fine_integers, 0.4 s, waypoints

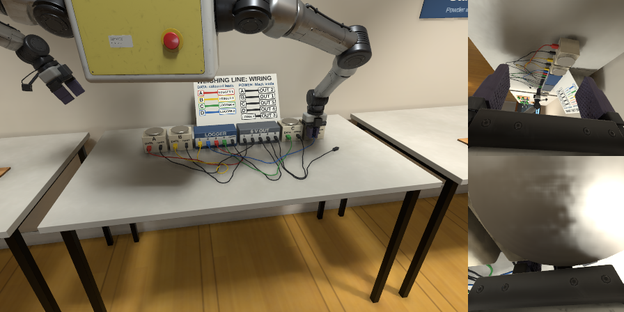R 430 -539 779, -1 1 -100, 18 -98 -1, 17. L 219 384 1028, 8 -46 -88, 99 17 0, 94. Base. Camera -705 -211 1270, 88 3 -47, 2 -100 -2
42965,-53869,77930,-31223,-2823,94,1674,21908,38367,102849,17606,20910,-4410,9400,0,0,0

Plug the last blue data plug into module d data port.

43555,-53769,77981,-31269,-2827,-6,0,22272,38410,102936,17603,20891,-4379,9400,-1,0,2
